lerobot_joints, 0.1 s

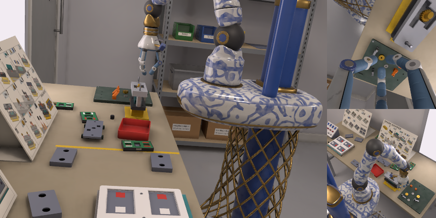R joints 47 14 10 133 -4 33 -29, 315 -196 139, 0 1 -100, 100 -9 0, 21, tips 0 -18 146, 16 9 147, -16 9 147. Torso joints 577. Base. Camera 570 1261 426, -22 -93 -29, -97 20 12
{"j1.pos": 46.7, "j2.pos": 14.3, "j3.pos": 9.6, "j4.pos": 133.1, "j5.pos": -3.6, "j6.pos": 33.1, "j7.pos": -29.4, "grip.pos": 15, "thumb_x.pos": 0.0, "thumb_y.pos": -18.2, "thumb_z.pos": 146.2, "index_x.pos": 16.3, "index_y.pos": 9.0, "index_z.pos": 146.5, "middle_x.pos": -16.0, "middle_y.pos": 9.3, "middle_z.pos": 146.6, "t1.pos": 576.7, "forward.pos": 0.0, "left.pos": 0.0, "turn_left.pos": 0.0}

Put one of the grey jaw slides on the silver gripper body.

{"j1.pos": 49.7, "j2.pos": 21.4, "j3.pos": 9.8, "j4.pos": 133.2, "j5.pos": -8.6, "j6.pos": 25.7, "j7.pos": -29.2, "grip.pos": 15, "thumb_x.pos": 0.0, "thumb_y.pos": -17.6, "thumb_z.pos": 146.3, "index_x.pos": 16.5, "index_y.pos": 9.4, "index_z.pos": 146.8, "middle_x.pos": -15.6, "middle_y.pos": 9.1, "middle_z.pos": 146.2, "t1.pos": 576.8, "forward.pos": 0.0, "left.pos": 0.0, "turn_left.pos": 0.0}
